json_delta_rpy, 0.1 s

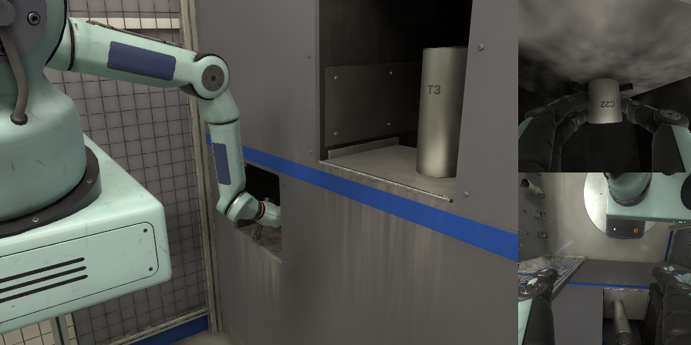R 360 -250 755, 0 0 -100, 0 100 0, 152, tips 0 -92 177, 15 90 178, -15 90 178. L 766 388 49, 83 25 -50, -28 96 0, 47, tips 0 35 176, 15 -34 178, -15 -34 177. Camera 92 -584 559, 48 83 -28, 86 -51 -5

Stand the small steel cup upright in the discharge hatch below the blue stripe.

{"left": {"grip": 0.21}}
